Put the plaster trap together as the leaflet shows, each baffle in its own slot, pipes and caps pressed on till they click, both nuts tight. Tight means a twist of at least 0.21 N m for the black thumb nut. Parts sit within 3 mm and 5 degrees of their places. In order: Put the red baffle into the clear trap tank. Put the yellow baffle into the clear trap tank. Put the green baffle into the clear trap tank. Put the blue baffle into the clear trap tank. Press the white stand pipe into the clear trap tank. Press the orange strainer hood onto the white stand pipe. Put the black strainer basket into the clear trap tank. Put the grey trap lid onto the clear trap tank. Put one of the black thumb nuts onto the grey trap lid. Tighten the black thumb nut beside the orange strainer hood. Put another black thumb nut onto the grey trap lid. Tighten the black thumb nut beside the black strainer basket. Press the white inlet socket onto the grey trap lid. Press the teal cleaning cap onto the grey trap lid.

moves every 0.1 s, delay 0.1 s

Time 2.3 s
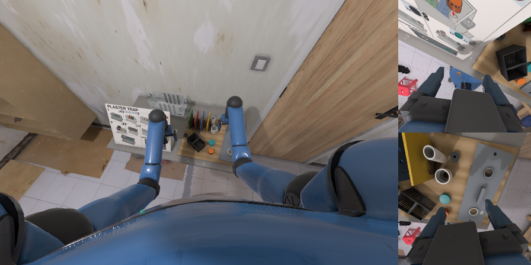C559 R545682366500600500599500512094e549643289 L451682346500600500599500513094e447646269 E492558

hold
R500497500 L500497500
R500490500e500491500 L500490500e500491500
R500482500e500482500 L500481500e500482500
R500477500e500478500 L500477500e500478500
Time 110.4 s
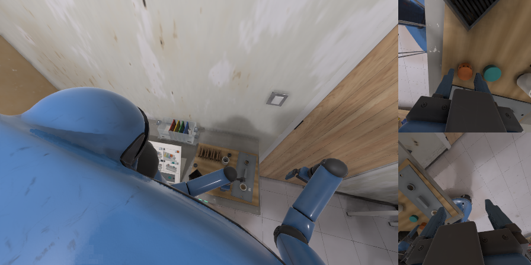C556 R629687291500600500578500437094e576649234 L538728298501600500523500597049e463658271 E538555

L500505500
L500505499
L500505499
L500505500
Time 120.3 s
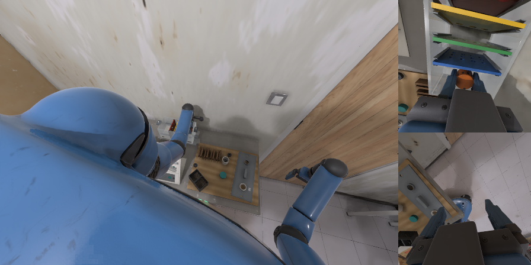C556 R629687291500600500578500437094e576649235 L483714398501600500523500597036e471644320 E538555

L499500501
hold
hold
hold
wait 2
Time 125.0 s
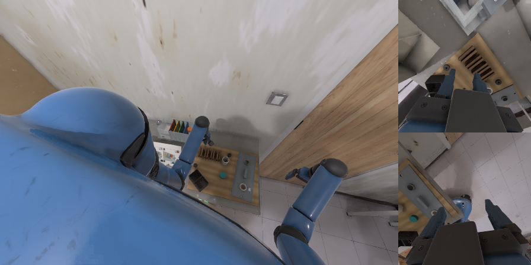C556 R629687291500600500578500437094e576649234 L504698354500600500594500535040e470657283 E538555

L502504474500517500500
L502503475500517500500
L501503475500516500500
L501504475499517500503
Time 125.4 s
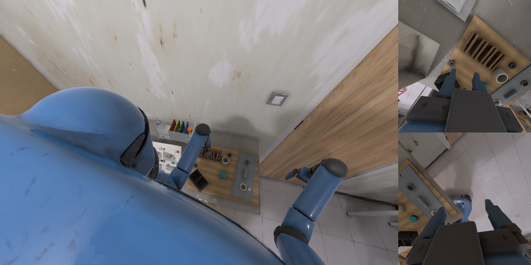C556 R629687291500600500578500437094e576649234 L505700344500600500599500512040e467658276 E538555

L502505475499517500497
L502505475500517500500
L501505475500517500493
L500505476500517500500
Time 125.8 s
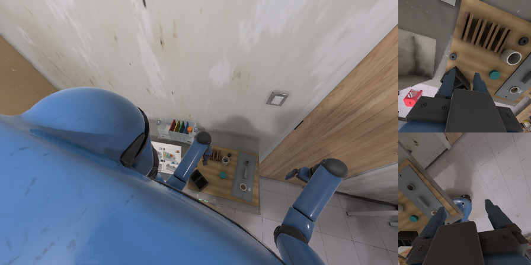C556 R629687291500600500578500437094e576649234 L505702333500600500599500486043e462658268 E538555

L498506477500517500500
L496507479499516500500
L494508480499516500500
L492509481500517500500
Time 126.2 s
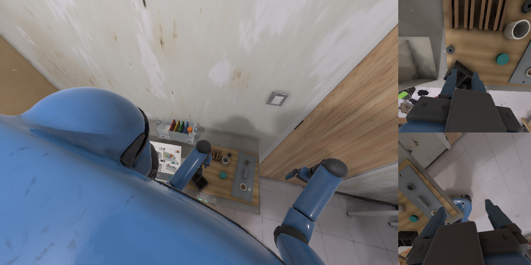C556 R629687291500600500578500437094e576649234 L504705322499600500591500458036e454656259 E538555

L492510481500517500497
L492510481500517500507
L492510482500516500500
L492510484500515499500
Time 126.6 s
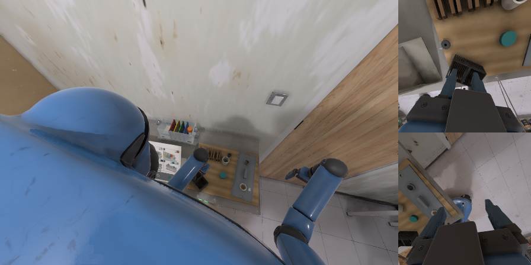C556 R629687291500600500578500437094e576649234 L501709313499600500576501435033e447654252 E538555

L494510487500512499500
L495511490500509500500
L496510494500506500500
L498507497500503500503
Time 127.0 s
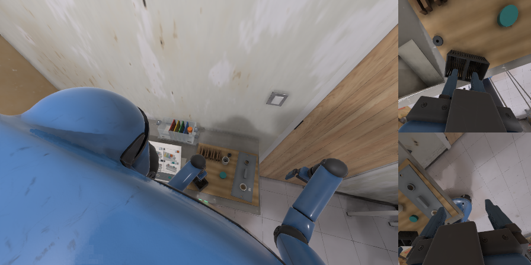C556 R629687291500600500578500437094e576649234 L498714309500600500565500424033e444653250 E538555

L499504498
L500502499500501500496
hold
hold
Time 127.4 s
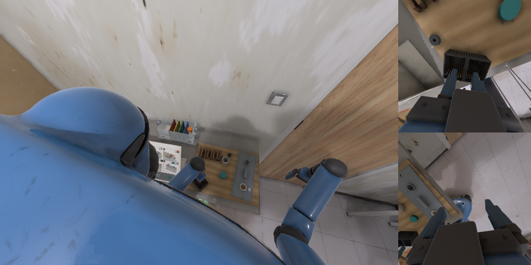C556 R629687291500600500578500437094e576649234 L498716307500600500562500422036e443652249 E538555

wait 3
L500500500
hold
L501502500
L501504500
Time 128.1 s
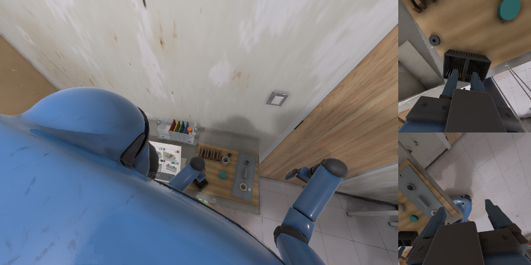C556 R629687291500600500578500437094e576649234 L498716308500600500562500422032e443652249 E538555

L501505500500499500503
L501505500
L501505500
L501505500
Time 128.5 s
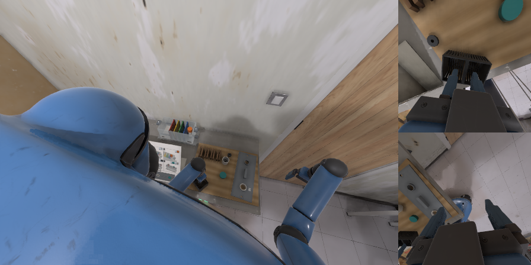C556 R629687291500600500578500437094e576649234 L498718308500600500563500422032e443652249 E538555

L501505500500500500493
L500505500
L500505500
L500505500
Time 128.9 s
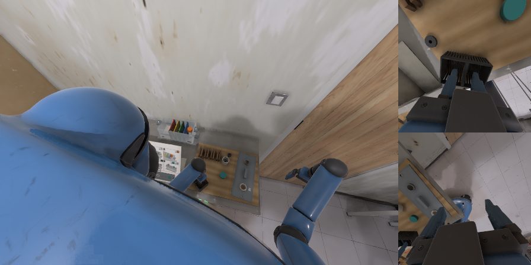C556 R629687291500600500578500437094e576649234 L498721308500600500563500422029e444653250 E538555

L500505500
L500505500
L500506500
L500506500
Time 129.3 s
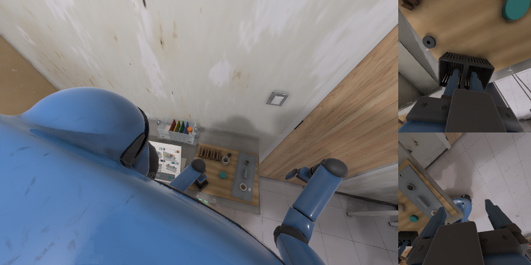C556 R629687291500600500578500437094e576649234 L499724308500600500563500422028e444653250 E538555

L500505500500500500496
L500505500
L500505500
L500504500500500500506
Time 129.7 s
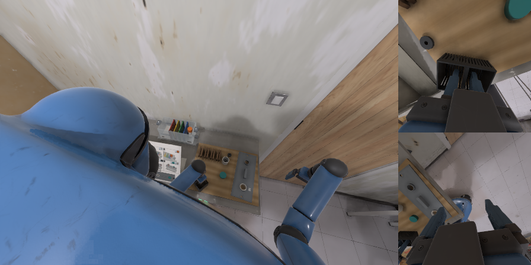C556 R629687291500600500578500437094e576649234 L499726308500600500563500422028e444653251 E538555

hold
hold
L500500500500500500476
hold
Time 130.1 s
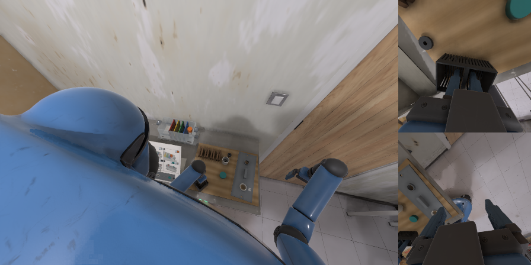C556 R629687291500600500578500437094e576649234 L499727308500600500563500422017e444653251 E538555

hold
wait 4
L500498500
L499495500
L499492500
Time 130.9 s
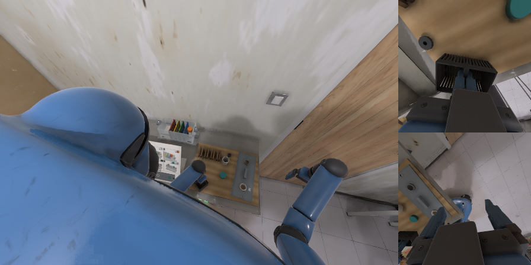C556 R629687291500600500578500437094e576649234 L499726308500600500563500422007e444653251 E538555

L500487500
L501482500
L502480503
L503479508
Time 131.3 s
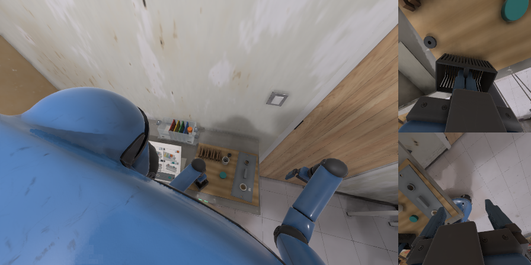C556 R629687291500600500578500437094e576649234 L499720308500600500563500422007e444653250 E538555

L506479516
L510479524
L512479531500501500500
L514478534
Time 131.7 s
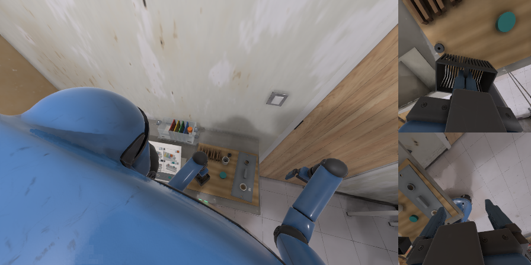C556 R629687291500600500578500437094e576649234 L502710317500600500563500422007e452656257 E538555

L514479535
L512480536500501501500
L507482537500503500500
L503483539500504500500
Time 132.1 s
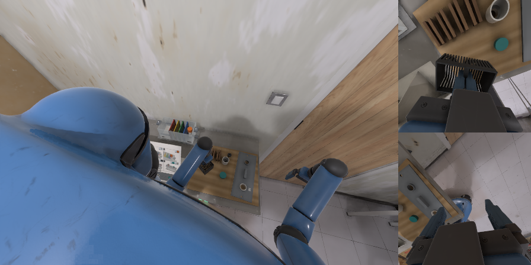C556 R629687291500600500578500437094e576649234 L507702330499600500561500421007e461658267 E538555

L499485540500506500500
L497487541501507500500
L495488541501507500500
L494488542500507500500
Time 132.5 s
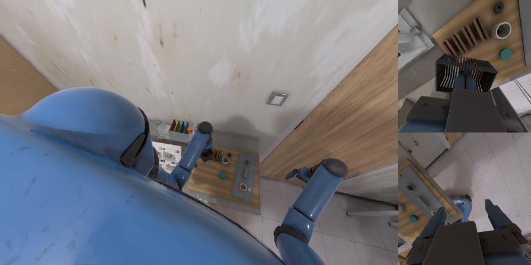C556 R629687291500600500578500437094e576649234 L508696348500600499554500416007e470657281 E538555

L493488542500507500500
L492488541501508501500
L488490539501509501500
L483492536500509500500
